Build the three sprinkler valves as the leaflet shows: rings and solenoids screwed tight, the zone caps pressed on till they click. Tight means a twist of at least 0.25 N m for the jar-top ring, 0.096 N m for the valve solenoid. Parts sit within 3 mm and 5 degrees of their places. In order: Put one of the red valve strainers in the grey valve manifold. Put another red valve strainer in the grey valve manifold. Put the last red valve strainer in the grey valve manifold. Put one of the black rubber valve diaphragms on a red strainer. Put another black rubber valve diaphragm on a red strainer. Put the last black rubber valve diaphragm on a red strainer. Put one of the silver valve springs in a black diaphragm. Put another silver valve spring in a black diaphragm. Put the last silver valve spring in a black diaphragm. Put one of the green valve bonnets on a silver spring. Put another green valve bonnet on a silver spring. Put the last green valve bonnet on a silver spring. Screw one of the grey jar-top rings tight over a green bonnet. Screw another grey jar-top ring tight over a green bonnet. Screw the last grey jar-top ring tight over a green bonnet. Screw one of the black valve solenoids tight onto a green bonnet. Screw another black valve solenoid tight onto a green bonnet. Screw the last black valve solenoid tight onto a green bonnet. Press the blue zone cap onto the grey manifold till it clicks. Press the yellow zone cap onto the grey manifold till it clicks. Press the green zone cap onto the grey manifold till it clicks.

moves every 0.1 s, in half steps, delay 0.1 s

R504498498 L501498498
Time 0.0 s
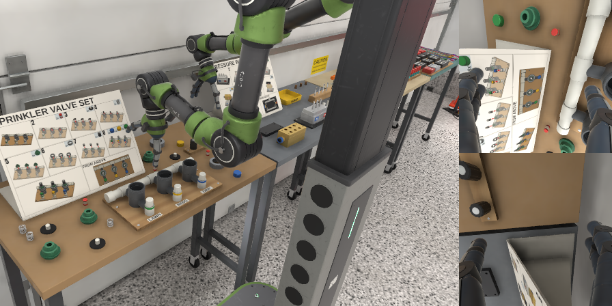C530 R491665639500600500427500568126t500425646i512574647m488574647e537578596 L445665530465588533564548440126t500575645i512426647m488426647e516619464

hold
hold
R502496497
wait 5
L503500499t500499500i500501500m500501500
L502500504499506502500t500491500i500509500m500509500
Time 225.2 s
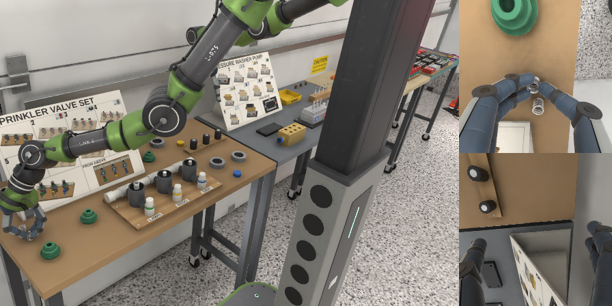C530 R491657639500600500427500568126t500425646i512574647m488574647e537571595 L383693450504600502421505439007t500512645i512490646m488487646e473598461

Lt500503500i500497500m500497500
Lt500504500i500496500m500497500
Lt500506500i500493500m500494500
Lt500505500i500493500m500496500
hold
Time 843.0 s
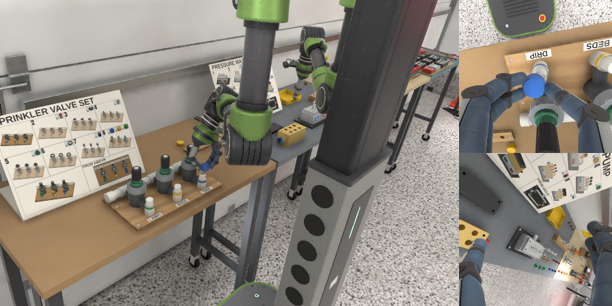C530 R582634644492571570492429570126t500425646i512574647m488574647e594610536 L496675525505600503415506448022t500519644i512481646m488481646e521609447

L496500495
hold
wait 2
L499504497499500497500
L500510496
L500514496500500496500
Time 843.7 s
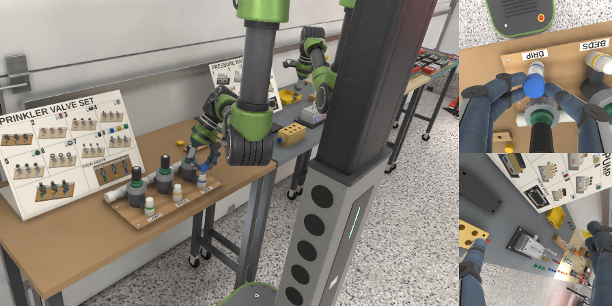C530 R582634644492571570492429570126t500425646i512574647m488574647e594610536 L495675524505600503415506447022t500519644i512481646m488481646e521609447

L500514496
L502512497
L502508497
hold
hold
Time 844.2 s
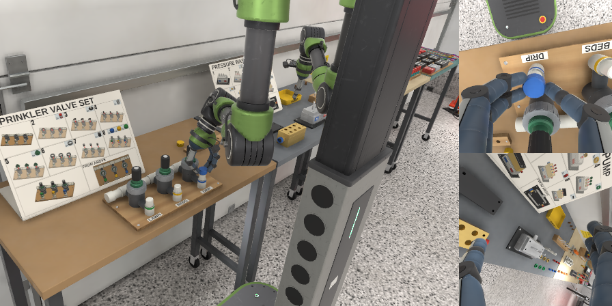C530 R582634644492571570492429570126t500425646i512574647m488574647e594610536 L495678523507600503415507447022t500519644i512481646m488481646e521609447

hold
L501502498
L501506498
L503510499
L502510501
L503510499
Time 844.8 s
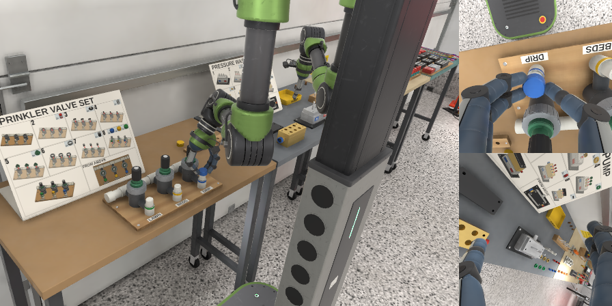C530 R582634644492571570492429570126t500425646i512574647m488574647e594610536 L495679523507600503415507447022t500519644i512481646m488481646e521609447

L501508498
hold
hold
hold
hold
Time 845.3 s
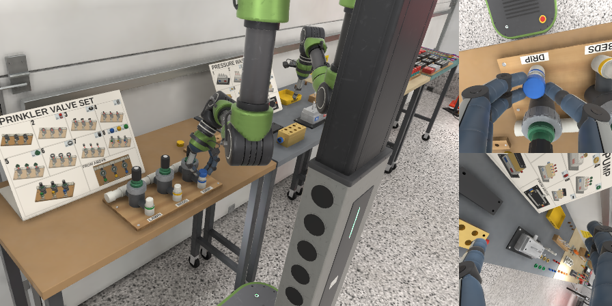C530 R582634644492571570492429570126t500425646i512574647m488574647e594610536 L495680524507600503415507447021t500520644i512481646m488482646e521609447

L501502498498500496500
L500502500494500494500
L500500500492500493500
L500500500490500494500
hold
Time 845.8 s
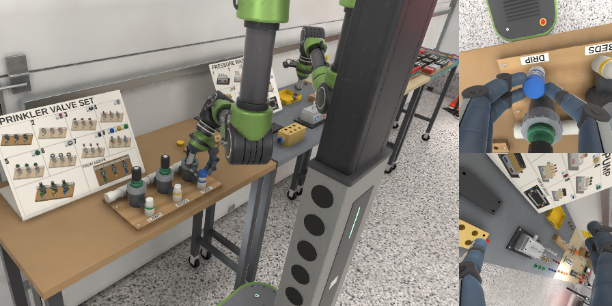C530 R582634644492571570492429570126t500425646i512574647m488574647e594610536 L495680524509600501415508447021t500520644i512481646m488482646e521609449

hold
hold
hold
L501500498t500487495i500512496m500511497
L501502498t500483493i500515494m500514495
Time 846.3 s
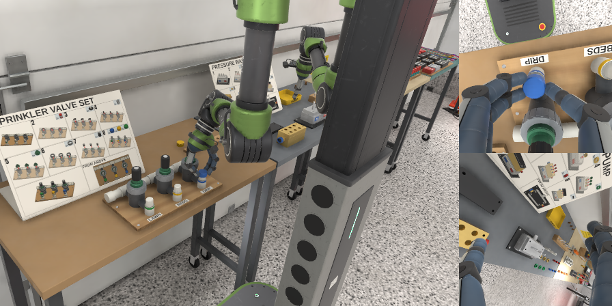C530 R582634644492571570492429570126t500425646i512574647m488574647e594610536 L495680524511599498416508447021t500520644i512481646m488482646e521609451

L501504498t500482493
L501504498t500482493i500516494m500515495
L501506498
hold
hold
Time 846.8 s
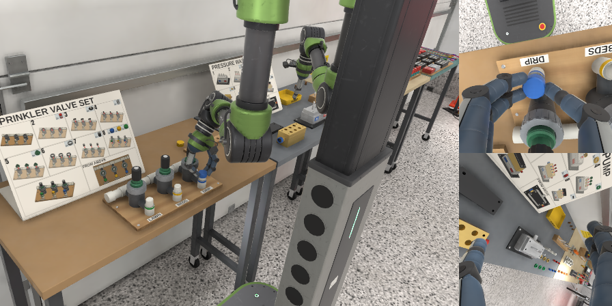C530 R582634644492571570492429571126t500425646i512574647m488574647e594610536 L495681524511599498416508447020t500519644i512482646m488482646e521609451

L501502498
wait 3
L502504497
L502506497
L502508497
hold
L501508498
hold
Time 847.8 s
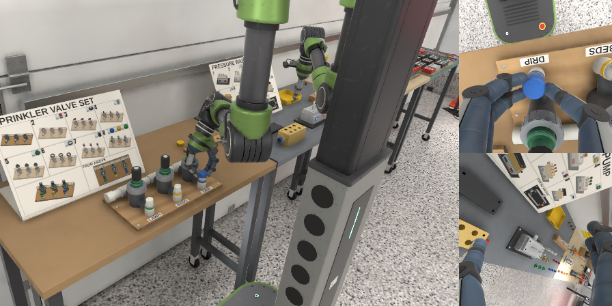C530 R582634644492571570492429570126t500425646i512574647m488574647e594610536 L495682524511599498416508447020t500519644i512482646m488482646e521609451

L502508497
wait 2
Lt500477490i500520492m500519493
L502508497t500476489i500521491m500520492
L502510497m500521492
L502512497t500476489i500522491
L502512497
L502514497
hold
